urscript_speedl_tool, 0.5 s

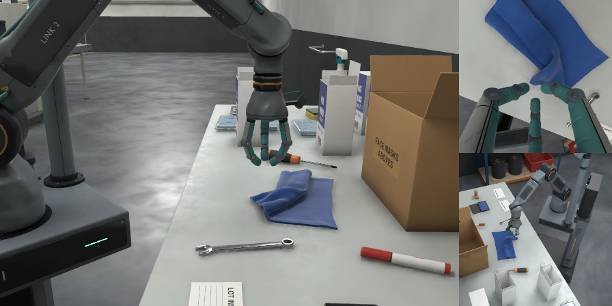R 79 281 851, 0 100 0, -3 0 -100, 23, tips 0 -20 146, 16 9 146, -16 9 146. Camera 380, 0 30 95, 100 0 0

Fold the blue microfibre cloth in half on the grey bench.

speedl(in_tool([0.123, -0.150, 0.012, 0.00, 0.00, -0.72]), a=5)
rq_move(212)
set_thumb([0.000, 0.000, 0.000])
set_index([0.000, 0.000, 0.000])
set_middle([0.000, 0.000, 0.000])
